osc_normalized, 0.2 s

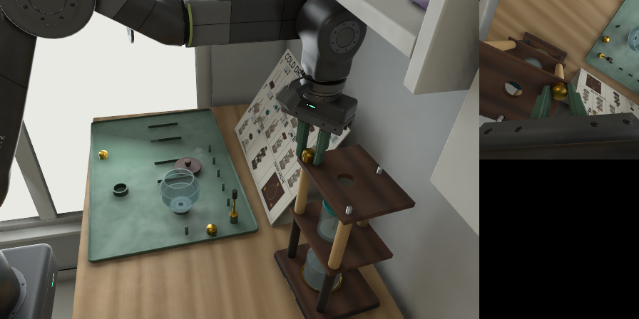R 674 17 305, 0 0 -100, -61 79 0, 25. Base. Camera 416 -498 734, 19 76 -62, 97 -22 3

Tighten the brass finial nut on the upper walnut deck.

[-0.002, 0.000, -0.001, 0.004, -0.013, -0.704, 1.00, 0.000, 0.000, 0.000]
